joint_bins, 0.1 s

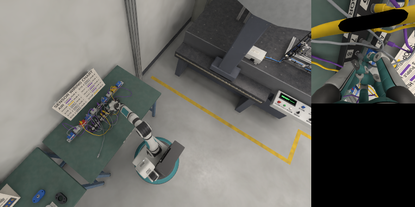R joints 13 16 110 57 18 -33, 708 -86 920, 71 10 -70, 63 -54 56, 22, tips 0 23 109, 12 -1 144, -16 -18 82, -2 10 143, -23 -7 146. Torso joints 511. Base. Camera -33 178 2529, 21 -33 -92, -80 -59 3

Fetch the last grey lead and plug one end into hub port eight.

128 129 129 131 127 125 13 128 128 128 128 128 128 128 128 128 128 128 128 128 128 128 128 128 128 128
